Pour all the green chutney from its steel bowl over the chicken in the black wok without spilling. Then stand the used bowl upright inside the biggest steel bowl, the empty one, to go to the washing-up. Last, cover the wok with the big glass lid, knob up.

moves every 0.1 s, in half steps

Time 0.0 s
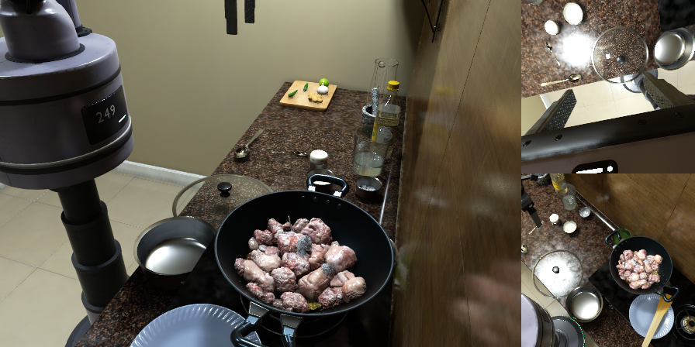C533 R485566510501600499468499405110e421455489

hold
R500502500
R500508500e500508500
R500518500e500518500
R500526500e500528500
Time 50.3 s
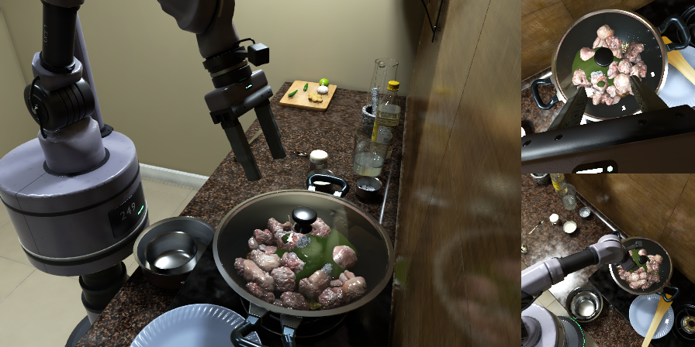C533 R501597398537590476446499416070e410520456

done
